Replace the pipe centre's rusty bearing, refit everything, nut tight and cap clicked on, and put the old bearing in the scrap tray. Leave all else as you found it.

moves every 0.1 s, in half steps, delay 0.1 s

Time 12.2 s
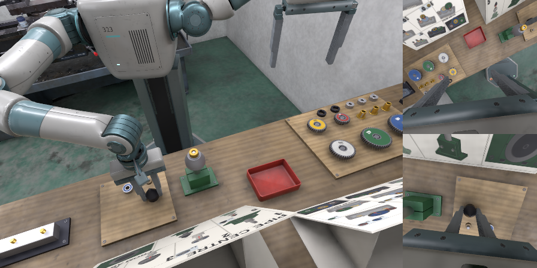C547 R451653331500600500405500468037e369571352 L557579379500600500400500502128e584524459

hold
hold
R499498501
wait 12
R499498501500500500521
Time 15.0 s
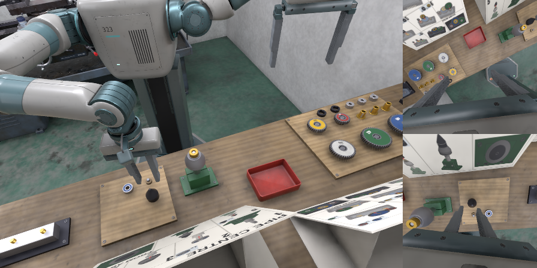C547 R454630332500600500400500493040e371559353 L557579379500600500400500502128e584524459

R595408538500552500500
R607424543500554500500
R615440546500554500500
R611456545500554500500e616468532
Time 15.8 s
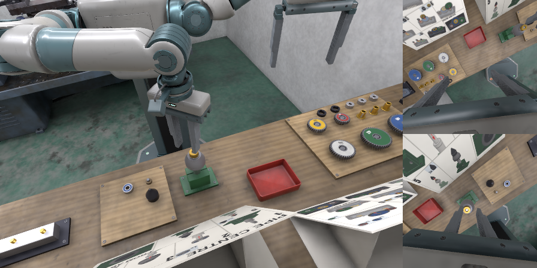C547 R482612342499600500410499545040e399545360 L557579379500600500400500502128e584523458

R508520506
R501512504
hold
R498500504500502500500
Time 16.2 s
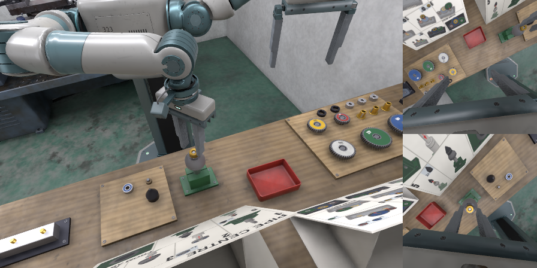C547 R485615343500600500417500556040e402546361 L557579379500600500400500502128e584523458

hold
hold
hold
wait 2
R500510503499512499500
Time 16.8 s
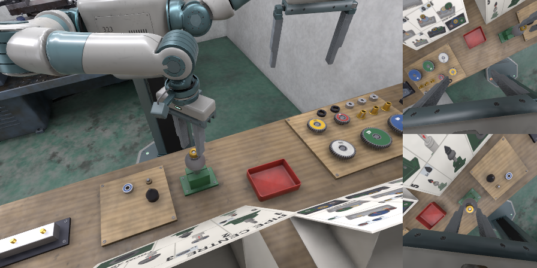C547 R486616344499600500417499557040e402546361 L557579379500600500400500502128e584523458

R500520503499524499500
R498528504499534499500
R497528503499544499500
R497520503499576499500
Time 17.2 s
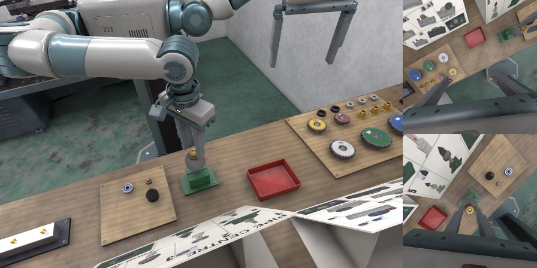C547 R486619344500600500425500566040e402547360 L557579379500600500400500502128e584523458

R499510501500610500500
R499502501501636499500
R497498503501650499500
R497498503501656499500e508470512
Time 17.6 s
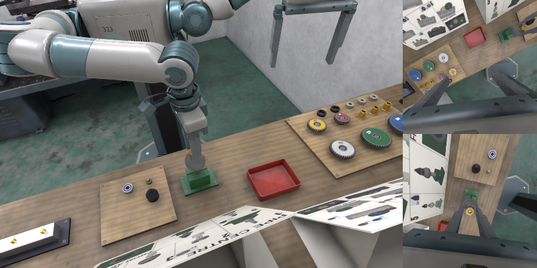C547 R486621344500600500470500596040e402546361 L557579379500600500400500502128e584523458

R497498503500658500500
R499496501500658500500
R499498501500650500500
R499496501499612499500
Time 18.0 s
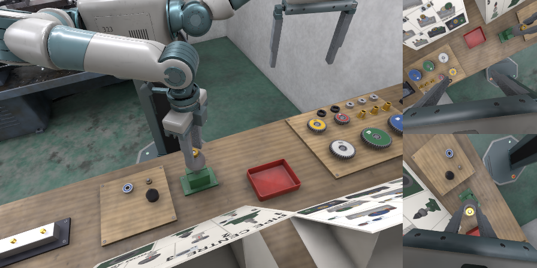C547 R486621344500600500550500586040e403541362 L557579379500600500400500502128e584523458

hold
hold
R497498503500510500460
hold
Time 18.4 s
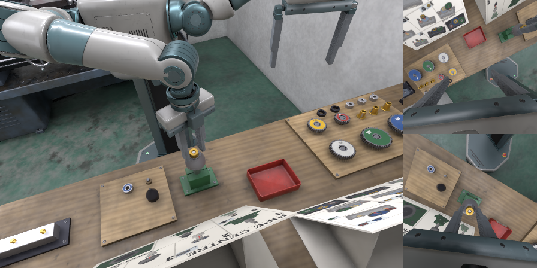C547 R486621344500600500579500561035e403538364 L557579379500600500400500502128e584523458

hold
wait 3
R499498501500456500500
R499498501500412500500
R499498501500372500500
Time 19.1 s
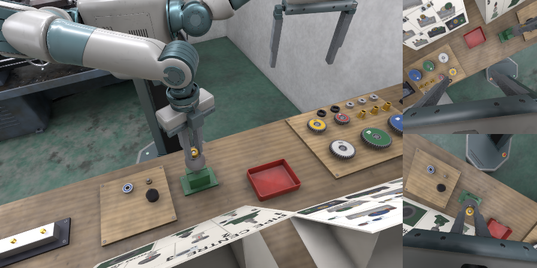C547 R486621344500600500579500561024e404538364 L557579379500600500400500502128e584523458

R499498501500354500500
R499498501500348500500
R499498501500346500500
R499498501500346500500e498532491
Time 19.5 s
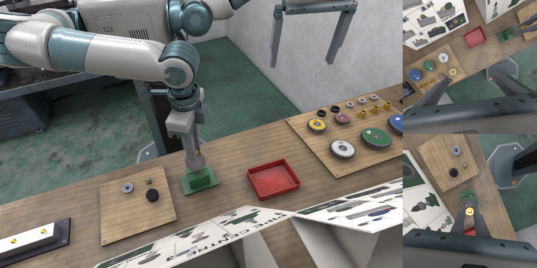C547 R486621344500600500519500598023e403543362 L557579379500600500400500502128e584523458

R499498501500348500500
R499498501500348500500
R499498501500348500500
R499498501499346499500
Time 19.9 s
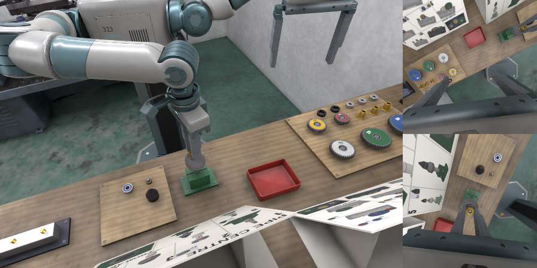C547 R486621344500600500450500587023e402547360 L557579379500600500400500502128e584523458

R499498501499346499500
R499498501499346499500
R499498501500346500500
R499498501499348499500e503516497
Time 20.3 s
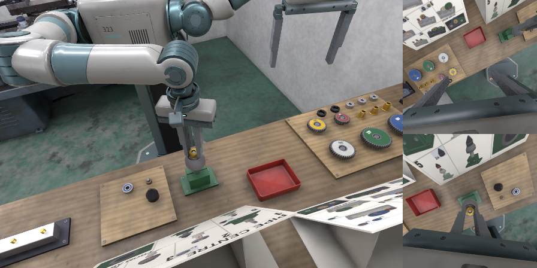C547 R486621344500600500401500514023e401551359 L557579379500600500400500502128e584523458

R500498500499348499500
R500498500499348499500
R500498500499354499500
R500498500499390499500
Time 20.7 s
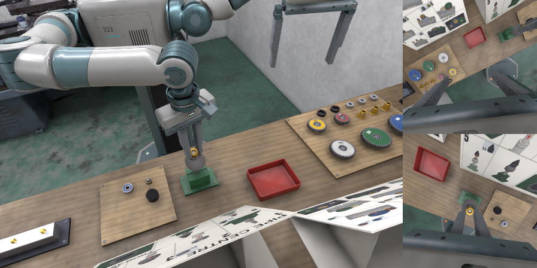C547 R486621344500600500421500438023e401554359 L557579379500600500400500502128e584524458

hold
hold
hold
hold
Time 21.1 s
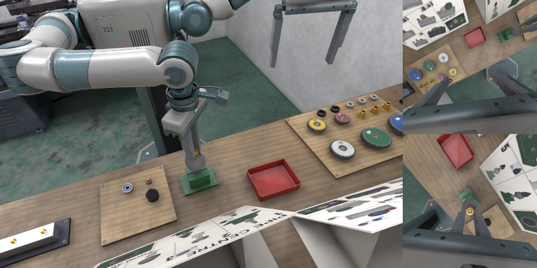C547 R486621344500600500458500409023e401555358 L557579379500600500400500502128e584524458

hold
R499498501500500500500
hold
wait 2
R499498501499546499515
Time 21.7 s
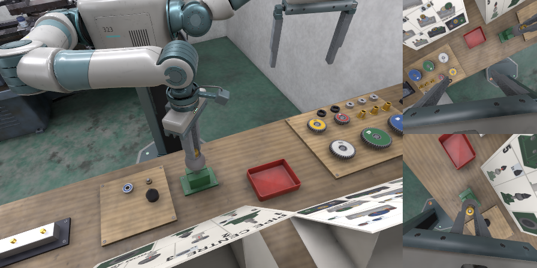C547 R486621344500600500459500409023e401556358 L557579379500600500400500502128e584524458

R499500501499592499510
R499498501499632499500
R498498504500646500500
R497498503501652499500
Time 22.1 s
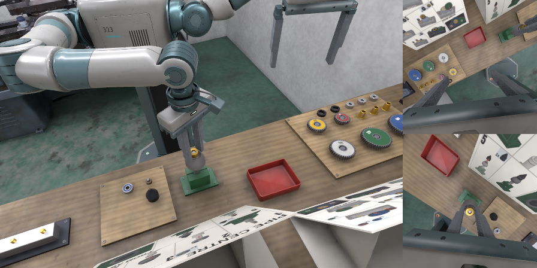C547 R486621344501600500431500428033e401554358 L557579379500600500400500502128e584524458

R497498503501654499500
R499498501501654499500
R497498503500654500500
R498498504500654500500e508476509
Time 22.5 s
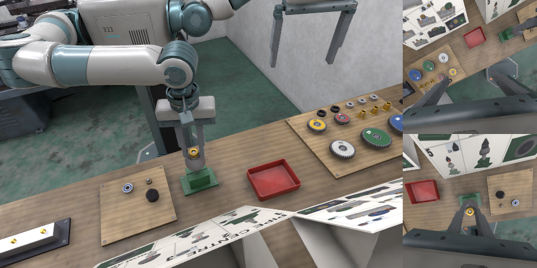C547 R486621344501600500401501510033e401552359 L557579379500600500400500502128e584524458

R498498504500654500500
R498498504501654499500
R498498504501654499500
R497498503501654499500
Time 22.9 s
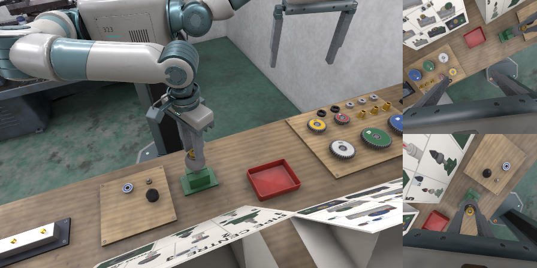C547 R486621344500600500439500579033e402548360 L557579379500600500400500502128e584524458

R499496501500654500500
R499496501500654500500e509470513
R499498501500654500500
R499498501500654500500
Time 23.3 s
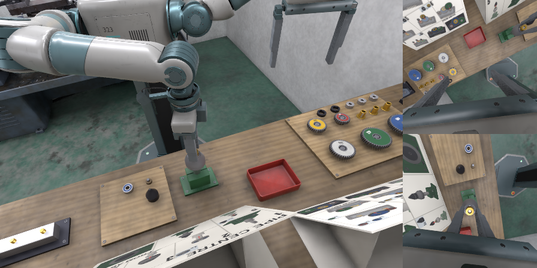C547 R486621344500600500506500600033e402544361 L557579379500600500400500502128e584524458

R497498503500656500500
R497496503500656500500
R497496503499654499500e515462519
R497496503499654499500
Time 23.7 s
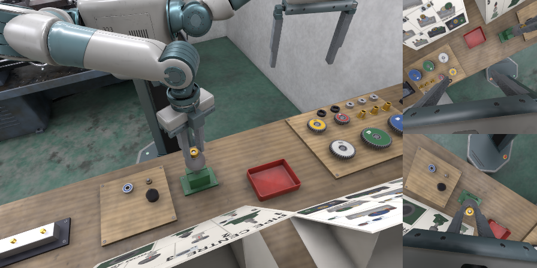C547 R486621344500600500583500556033e404539363 L557579379500600500400500502128e584524458

R497498503500646500500
R497498503500610500500
R499498501500558500481
R499498501500482500500
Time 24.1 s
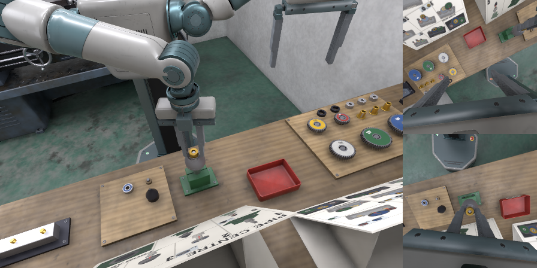C547 R486621344500600500599500488033e405533366 L557579379500600500400500502128e584524458

R497498503500418500500
R499498501500374500500
R499496501500354500500
R499496501500346500500
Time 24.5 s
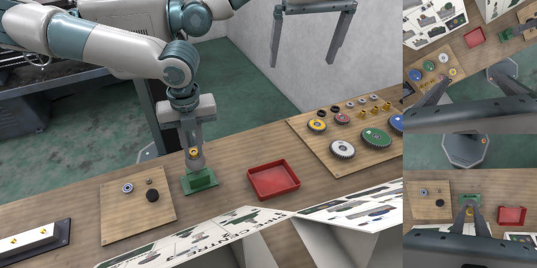C547 R486621344500600500597500525024e405535365 L557579379500600500400500502128e584524458

R499498501500344500500
R499498501499344499500e495534486
R499498501499344499500
R499498501499344499500
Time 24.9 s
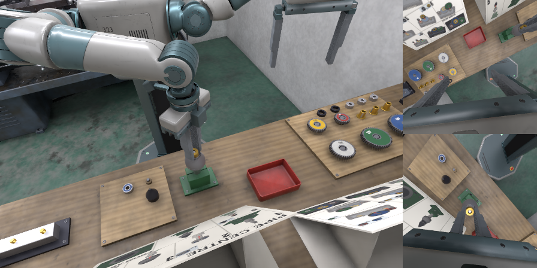C547 R485621344500600500548500588024e403541363 L557579379500600500400500502128e584524458

R499498501500342500500
R499498501500342500500
R500496503500342500500
R500496503499342499500
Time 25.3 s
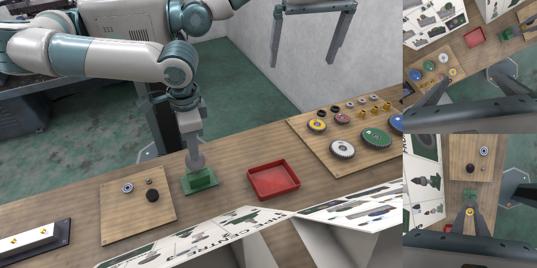C547 R485620344500600500467500594024e402545361 L557579379500600500400500502128e584524458

R500496503499344499500
R498496504499344499500
R498496504500344500500
R498496504500342500500
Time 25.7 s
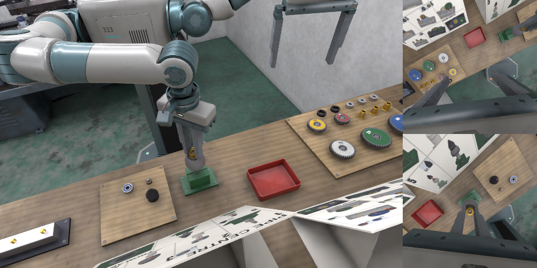C547 R486620344500600500413500549024e401550359 L557579379500600500400500502128e584524459

R498496504500342500500
R498496504500342500500
R498496504499342499500e503516497
R498496504499344499500
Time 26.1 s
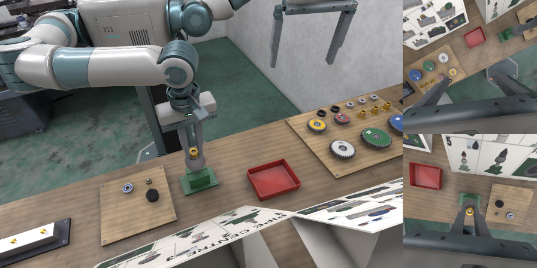C547 R486620344500600500409500459024e401554359 L557579379500600500400500502128e584524459

R498496504500350500500
R498498504500390500500
R498498504500434500500
hold
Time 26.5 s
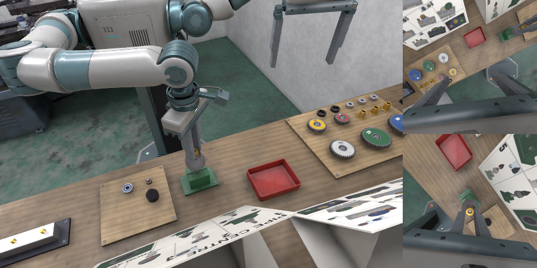C547 R486620344500600500459500409024e401556358 L557579379500600500400500502128e584524459

hold
hold
hold
R498498504500544500515
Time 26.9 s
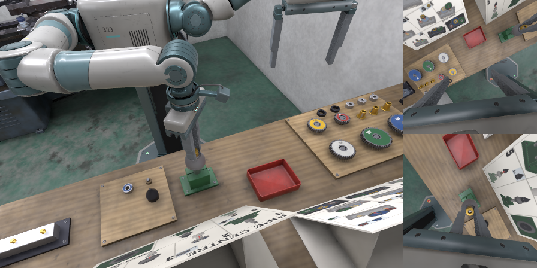C547 R486620344500600500465500406024e401556358 L557579379500600500400500502128e584524459

R498498504500592500509
R497498503500632500500
R497496500500648500500
R497496500501654499500
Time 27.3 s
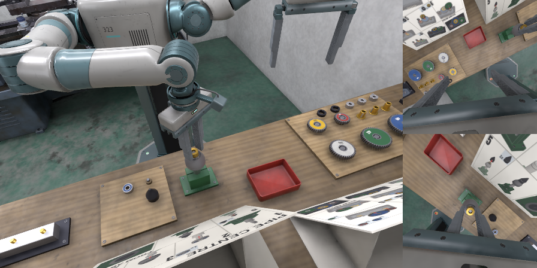C547 R486620344500600500436500423033e401555358 L557579379500600500400500502128e584524459

R497498500501656499500
R496498501501656499500e503476506
R496498501500656500500
R497496503500656500500
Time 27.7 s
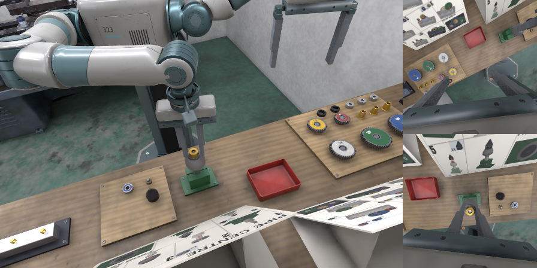C547 R486620344500600500400500504033e401553359 L557579379500600500400500502128e584524458

R497498503500656500500
R499498501500656500500
R497498503500656500500
R497498503500658500500
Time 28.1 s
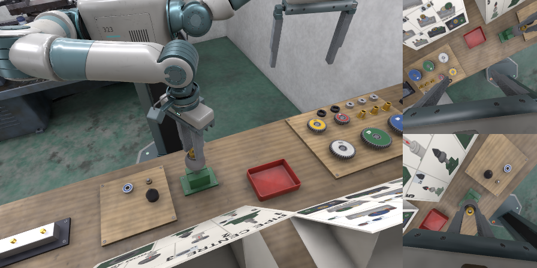C547 R486620344500600500435500576033e402548360 L557579379500600500400500502128e584524458

R497498503499658499500
R498498504499658499500
R500498503499656499500
R500496503501656499500
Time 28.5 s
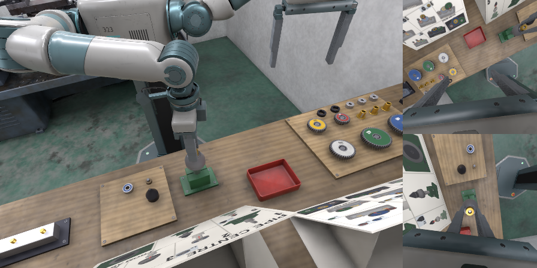C547 R486620344500600500513500599033e402544361 L557579379500600500400500502128e584524458

R499498501501656499500e513468515
R497498503501656499500
R497498503500656500500
R497498503500656500500
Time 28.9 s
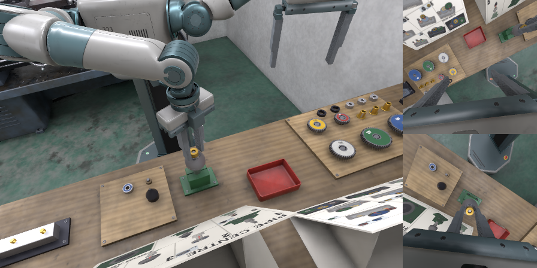C547 R486621344500600500582500558033e403539363 L557579379500600500400500502128e584523458

R497498503500650500500
R497498500500612500500
R496498501500558500481
R497498503500482500500
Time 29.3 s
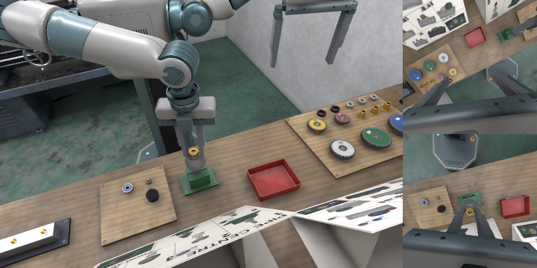C547 R486621344500600500599500489030e405534366 L557579379500600500400500502128e584523458

R497498503499418499500
R497498503499376499500
R499498501499354499500
R499496501500346500500
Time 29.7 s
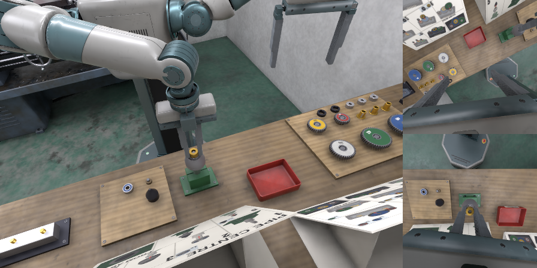C547 R486621344500600500596500526023e404536365 L557579379500600500400500502128e584523458

R499496501500344500500
R499496501500344500500
R500496503499344499500e499530490
R500496503499344499500
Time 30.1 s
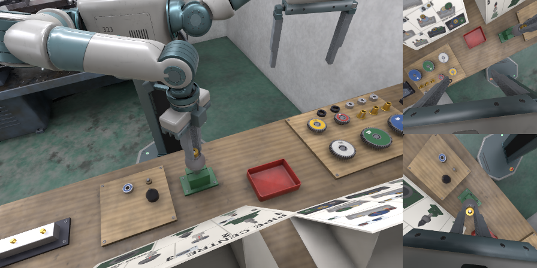C547 R486620344500600500547500588023e403542362 L557579379500600500400500502128e584523459

R499496501499344499500
R499496501499342499500
R500496503499342499500
R500496503499342499500
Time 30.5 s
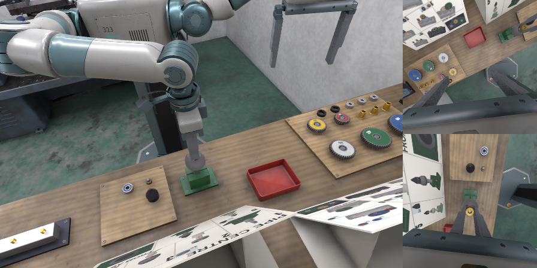C547 R486620344500600500466500594023e402546361 L557579379500600500400500502128e584524458

R500496503499344499500
R500496503499344499500
R500496503499344499500
R498496504499342499500
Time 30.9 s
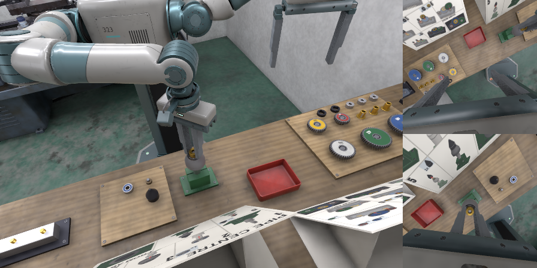C547 R486620344500600500412500548023e401550359 L557579379500600500400500502128e584524459

R498496504499342499500
R498496504499342499500
R498496504499342499500
R497496503500342500500
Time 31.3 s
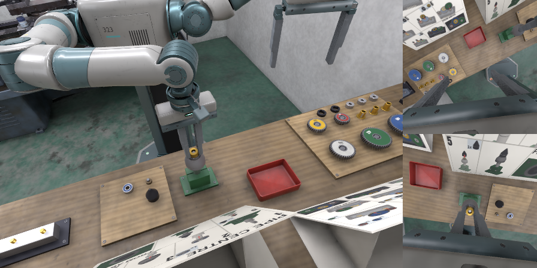C547 R486620344500600500409500458023e401554359 L557579379500600500400500502128e584524459

R497496503500350500500
R497496503500390500500
R497496503500434500500
hold
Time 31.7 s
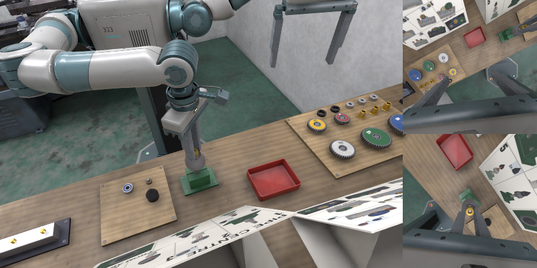C547 R486620344500600500460500409023e401557358 L557579379500600500400500502128e584524459

hold
hold
hold
R497496503500546500515
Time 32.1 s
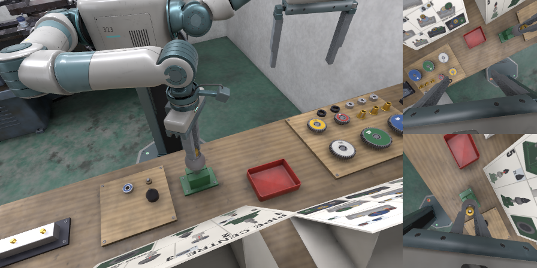C547 R486620344500600500467500406023e401557358 L557579379500600500400500502128e584524459

R497496503500592500510e504486504
R497496503500632500500
R497498503500648500500
R499498501500654500500
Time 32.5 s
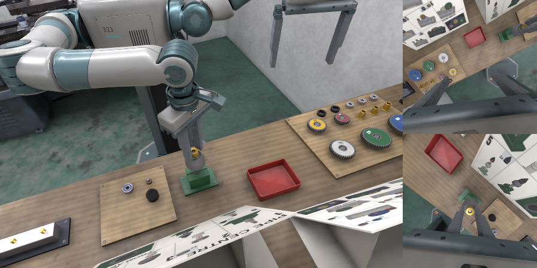C547 R486620344500600500436500423033e401555358 L557579379500600500400500502128e584524459

R499498501501656499500
R499498501501658499500
R499498501500658500500
R497496503500658500500
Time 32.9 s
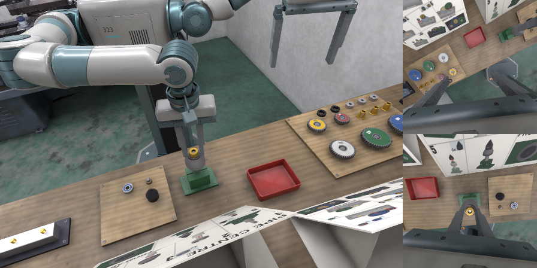C547 R486620344500600500400500493033e401553359 L557579379500600500400500502128e584524458

R497498503500656500500e507476507
R497498503500656500500
R497498503499656499500
R497498503499658499500
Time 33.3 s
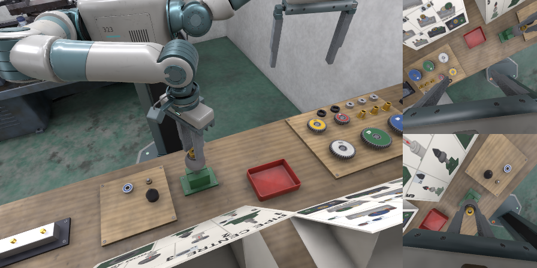C547 R486620344500600500435500576033e402549360 L557579379500600500400500502128e584523458

R498498504500658497500
R499496501501658499500
R500498503501656499500e512470513
R499498501500656500500
